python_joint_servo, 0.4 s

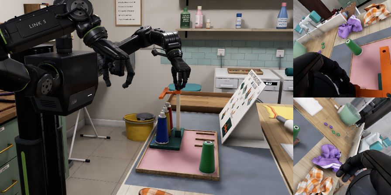R joints 163 72 -129 116 97 -81 34, 438 -323 346, 1 -7 -100, 100 9 0, 34, tips 13 16 104, 20 63 106, 5 63 105, -8 34 55, -18 33 50. L joints 130 52 -116 112 106 -52 12, 493 138 250, 0 2 -100, -71 71 1, 16, tips 12 -25 104, 20 -54 105, 5 -53 104, -8 -34 49, -18 -34 44. Torso joints 706. Base. Camera 766 -1007 500, -33 91 -25, 94 34 0
right.servo_j([2.840, 1.253, -2.254, 2.027, 1.690, -1.413, 0.585])
right.gripper.move(0.034)
right.move_thumb(0.013, 0.016, 0.104)
right.move_index(0.020, 0.063, 0.106)
right.move_middle(0.005, 0.063, 0.105)
right.move_ring(-0.008, 0.034, 0.055)
right.move_little(-0.018, 0.033, 0.050)
left.servo_j([2.265, 0.901, -2.030, 1.961, 1.856, -0.900, 0.215])
left.gripper.move(0.016)
left.move_thumb(0.012, -0.025, 0.104)
left.move_index(0.020, -0.054, 0.105)
left.move_middle(0.005, -0.053, 0.104)
left.move_ring(-0.008, -0.034, 0.049)
left.move_little(-0.018, -0.034, 0.044)
torso.move(0.706)
base.move(0.000, 0.000, 0.000)

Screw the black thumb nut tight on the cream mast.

right.servo_j([2.841, 1.252, -2.253, 2.027, 1.691, -1.415, 0.585])
right.move_index(0.020, 0.062, 0.105)
right.move_middle(0.006, 0.063, 0.105)
left.servo_j([1.969, 0.785, -1.768, 1.540, 2.409, -1.332, -1.066])
left.gripper.move(0.001)
left.move_thumb(0.013, -0.039, 0.100)
left.move_index(0.019, -0.046, 0.103)
left.move_middle(0.005, -0.048, 0.103)
left.move_ring(-0.009, -0.035, 0.048)
left.move_little(-0.018, -0.035, 0.043)
